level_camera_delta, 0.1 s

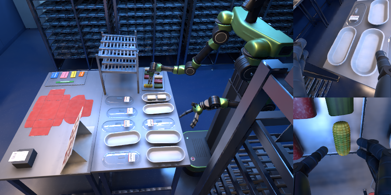R 35 1197 1499, -15 99 -2, -1 -2 -100, 55, tips 0 -36 145, 12 35 147, -12 36 147. L 291 1025 823, -70 51 -50, -37 35 86, 126, tips 0 75 145, 12 -74 147, -12 -74 147. Base. Camera 1289, 0 69 72, 100 0 0

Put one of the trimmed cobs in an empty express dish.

R500500502500500500499t500500500i500500501m500499500 L500500500 B500500500
